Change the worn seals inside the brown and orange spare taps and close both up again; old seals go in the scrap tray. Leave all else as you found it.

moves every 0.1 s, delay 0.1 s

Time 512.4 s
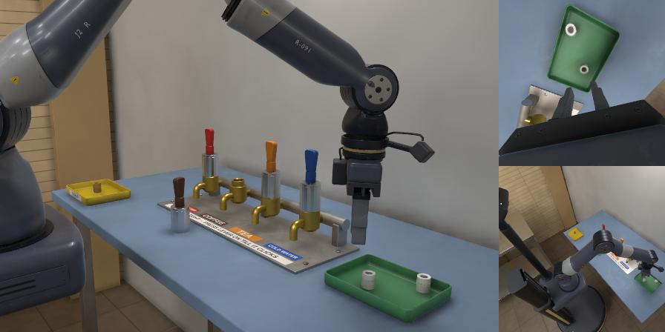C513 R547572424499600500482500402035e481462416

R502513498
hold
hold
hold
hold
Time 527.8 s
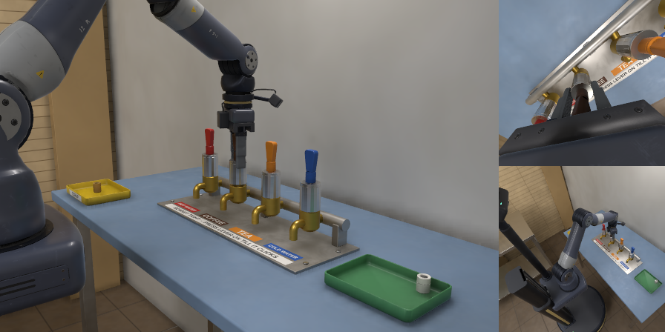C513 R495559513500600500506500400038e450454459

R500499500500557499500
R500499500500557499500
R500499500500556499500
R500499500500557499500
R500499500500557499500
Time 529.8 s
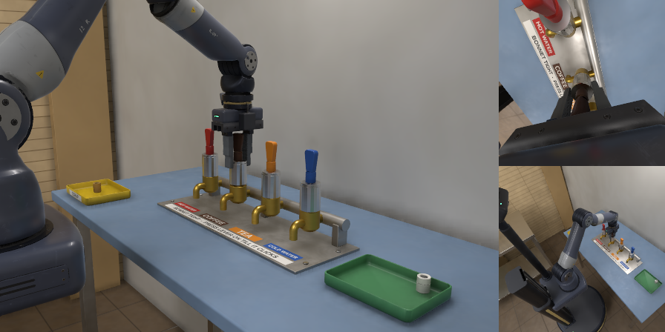C513 R495559513500600500589500545038e450454459

R500500500500557499500
R500500499500556499500
R500500499500552499500
R500500500500532499500
R500500500500512499500
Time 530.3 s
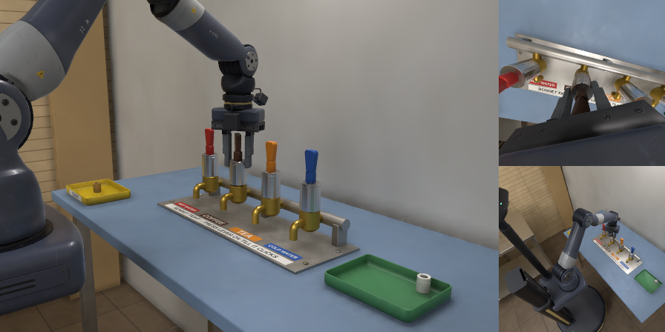C513 R495559513499600500590501456038e450454459

hold
hold
R500499499500500500500
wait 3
R500499499500500500514
R500499499500500500509
hold
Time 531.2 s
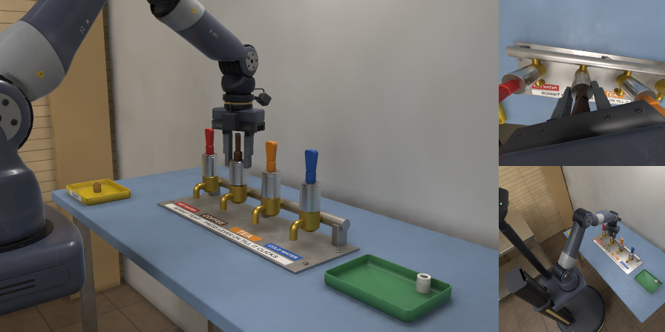C513 R495559513499600500589501454046e450454459

R499500499
R499500499500498500515
R500500499500479499500
R500499499500456499500
R499499499500445500500
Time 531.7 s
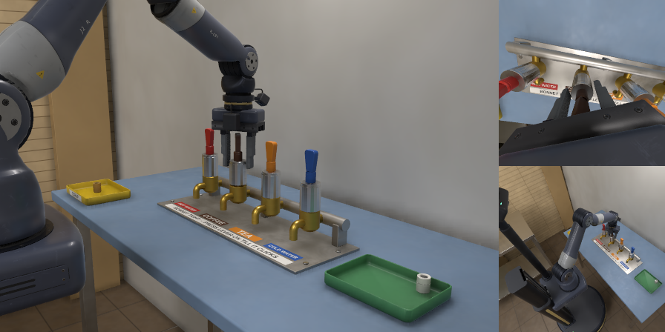C513 R495559514500600500597500475047e450454459

R499499499500442501500
R500499499500443501500
R500499499500442501500
R500499499500442500500
R500499499501443500500
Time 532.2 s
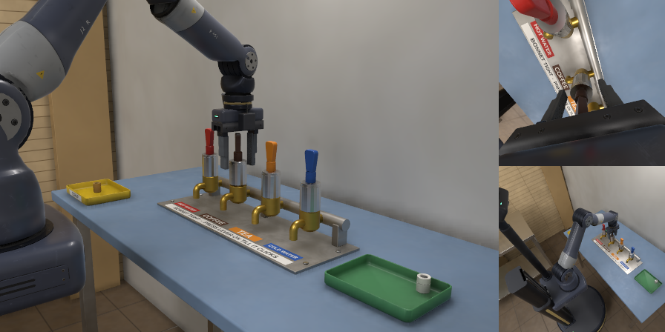C513 R495559514500600500566500575062e450454459

R500499498500442501500
R500499498500443501500
R500499499500442501500
R499499499500442500500
R499500499500442500500
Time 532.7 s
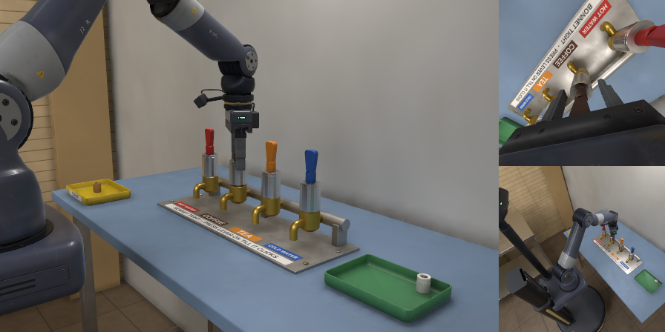C513 R495559513500600500463500593062e450454459

R500499499500442501500
R500499499500442501500
R500499499501443501500
R499499499500442500500
R500499499500442500500
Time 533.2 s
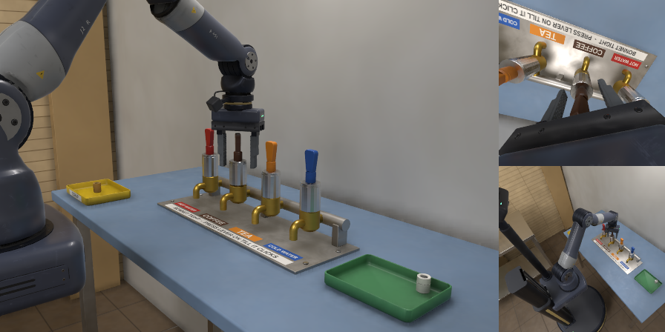C513 R495559513500600500400500508062e450454459

R499499499500443501500
R500499498500442501500
R500499499501442500500
R500499499501441500500
R500499499500442500500
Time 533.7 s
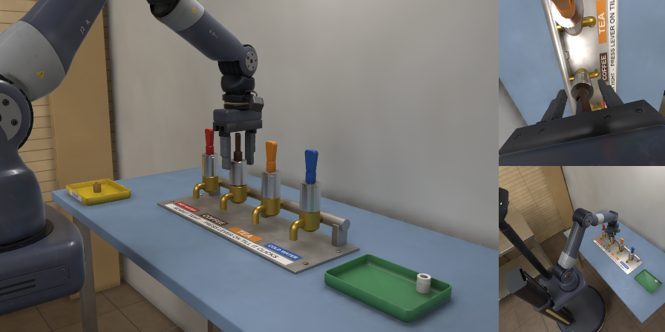C513 R495559514500600500449500414062e450454459

R499499499500443501500
R499499499500442501500
R500499499500444500460
R500499499500462500460
R500499499500485500460
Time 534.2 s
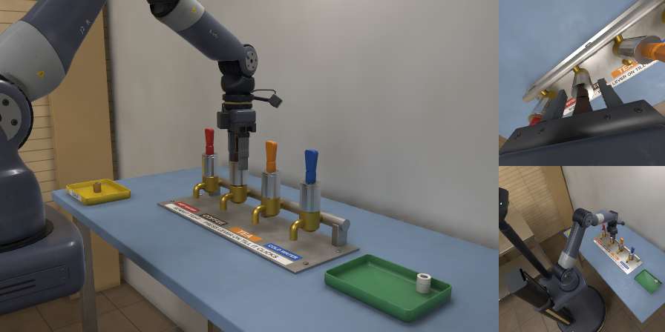C513 R495559514500600500549500413057e450454459

R500499499501497500460
R500499499501500500460
R499499499500500500490
R499499499500502500490
R499499499500520500490
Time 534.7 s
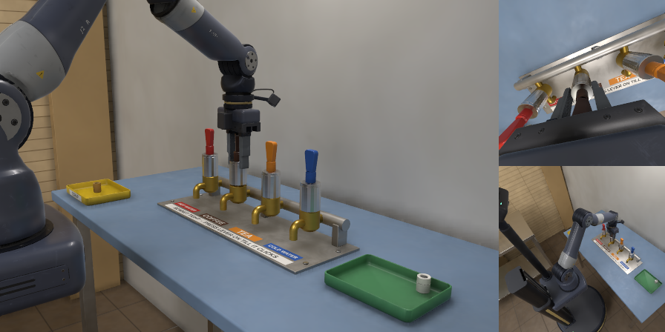C513 R495559513500600500554500416038e450454459

R499499499500543500500
R499499499500556499500
R499499500500558499500
R499499500500559499500
R499499500500559499500
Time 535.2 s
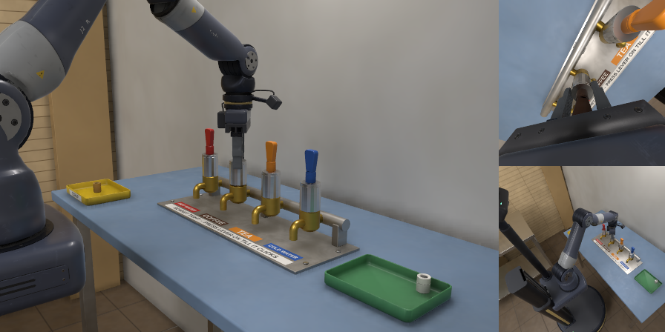C513 R495559513500600500471500404038e450454459

R499499500500559499500
R499499500500558499500
R499499501500558499500
R500499501500559499500
R500499501501558499500
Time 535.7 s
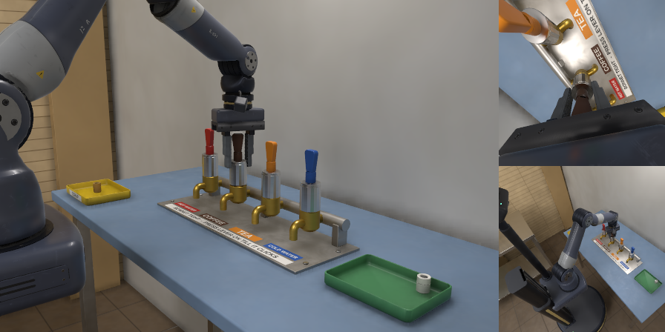C513 R495559513500600499401500484038e450454459

R500499501501558499500
R500499501500559499500
R500499501500560498500
R501499501500559498500
R501499501500559498500
